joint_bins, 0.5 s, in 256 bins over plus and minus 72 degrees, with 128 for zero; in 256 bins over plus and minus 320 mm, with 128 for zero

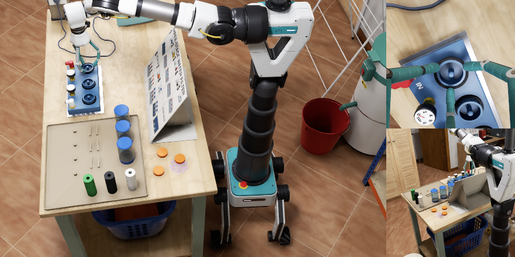R joints 2 109 -136 89 62 47 -22, -235 -759 923, -1 1 -100, 74 67 0, 45, tips 0 -27 199, 26 15 199, -26 15 199. Torso joints 453. Base. Camera 1321 -378 2414, -62 4 -78, 5 100 1

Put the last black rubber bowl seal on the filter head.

122 124 131 127 134 130 126 45 128 128 128 128 128 128 128 128 128 128 128 128 128
